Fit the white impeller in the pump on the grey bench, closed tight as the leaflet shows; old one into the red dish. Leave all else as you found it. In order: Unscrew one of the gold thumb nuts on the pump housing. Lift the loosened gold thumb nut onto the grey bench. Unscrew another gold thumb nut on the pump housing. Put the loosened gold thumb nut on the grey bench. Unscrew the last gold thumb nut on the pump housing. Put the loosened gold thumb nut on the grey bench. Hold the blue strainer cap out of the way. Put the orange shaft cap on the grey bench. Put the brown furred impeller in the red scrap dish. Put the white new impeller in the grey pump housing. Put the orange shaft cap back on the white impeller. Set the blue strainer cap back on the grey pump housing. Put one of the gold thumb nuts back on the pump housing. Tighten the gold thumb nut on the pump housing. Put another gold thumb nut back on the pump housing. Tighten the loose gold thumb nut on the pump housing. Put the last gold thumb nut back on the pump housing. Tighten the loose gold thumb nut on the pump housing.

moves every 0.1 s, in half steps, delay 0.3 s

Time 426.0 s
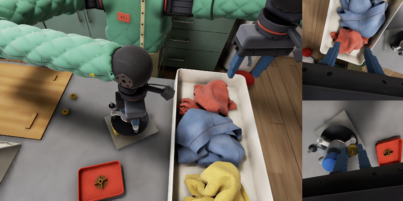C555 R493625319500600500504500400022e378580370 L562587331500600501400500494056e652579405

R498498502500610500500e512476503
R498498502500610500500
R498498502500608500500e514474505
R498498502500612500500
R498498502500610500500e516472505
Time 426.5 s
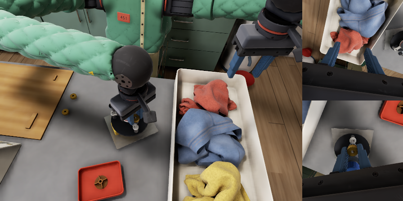C555 R493625319500600500420500440022e378572372 L562587331500600501400500494056e652579405

R498498502500608500500
R498498502500610500500e518470506
R498498502500610500500
R498498502500612500500e521468508
R498498502500610500500
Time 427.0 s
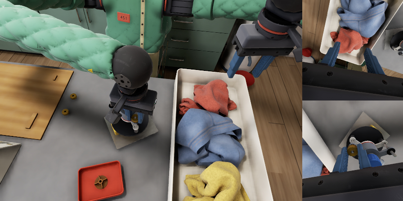C555 R493625319500600500406500533022e380564375 L562587331500600501400500494056e652579405

R498498502500610500500e523466510
R498498502500604500500
R498498502500566500500
hold
hold
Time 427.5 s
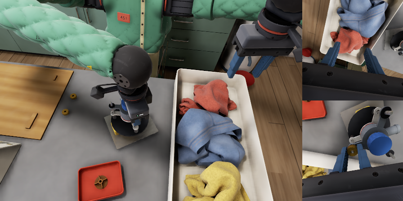C555 R493625319501600500475500597022e382553380 L562587331500600501400500494056e652579405

hold
R498498502500500500515
R498498502500500500511
hold
hold
R498496504500492500500
